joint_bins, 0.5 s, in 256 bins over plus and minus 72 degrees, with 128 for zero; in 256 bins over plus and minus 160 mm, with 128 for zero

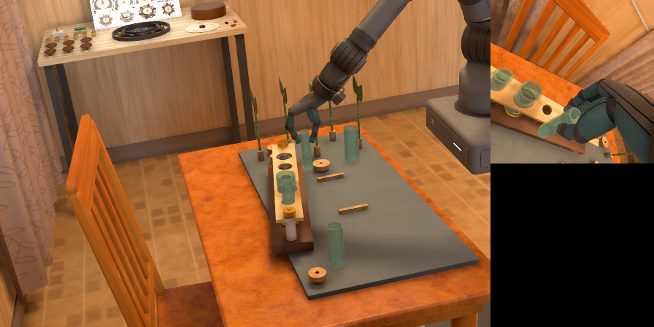R joints -33 20 -21 116 133 -21 -99, 513 52 196, 1 0 -100, 91 -42 1, 18, tips 12 23 104, 18 53 105, 3 54 105. Torso joints 572. Base. Camera 752 1483 845, -6 -90 -43, -99 12 -11

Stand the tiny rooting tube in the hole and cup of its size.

134 140 129 115 133 133 123 9 128 128 128 128 128 128 128 128 128 128 128 128 128
